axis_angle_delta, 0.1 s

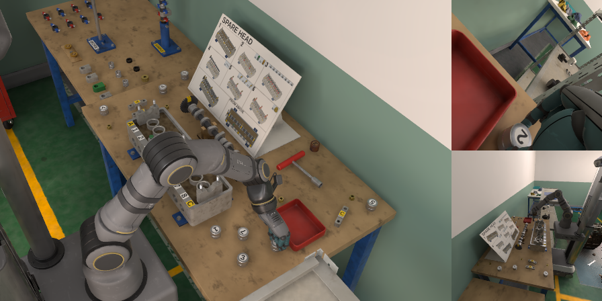R 464 -116 25, 0 0 -100, 0 -100 0, 14, tips 13 20 105, 13 57 105, 6 37 54. Base. Camera -53 -627 1101, 39 58 -72, 84 -55 2

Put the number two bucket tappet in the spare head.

position: 0.0 0.0 0.0; gripper: 0.1; thumb: 0.1 1.7 -0.4; index: 0.2 -1.7 -0.5; middle: 0.0 0.1 -0.1
base: 0.0 0.0 0.0
